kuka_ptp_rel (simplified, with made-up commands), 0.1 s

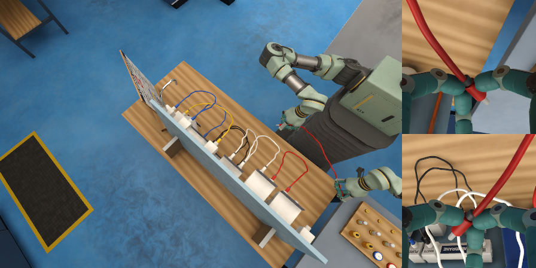R joints 110 56 -93 134 136 -119 68, 387 -267 337, 17 -11 -98, 66 75 3, 8, tips 0 -14 133, 8 8 132, -4 10 131. L joints 99 38 -101 128 107 -98 75, 438 143 240, 24 0 -97, -67 72 -17, 8, tips 0 15 133, 9 -8 132, -3 -9 131. Torso joints 389. Base. Camera 905 -279 1301, -20 -26 -94, -69 73 -5

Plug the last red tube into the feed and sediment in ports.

R: PTP_REL {A1 -0.26, A2 -3.57, A3 0.63, A4 -2.28, A5 -0.04, A6 0.33, A7 -1.68}
R: GRIP(0.0)
L: PTP_REL {A1 -0.11, A2 -0.08, A3 1.40, A4 -2.31, A5 0.96, A6 0.39, A7 -5.32}
L: GRIP(0.0)
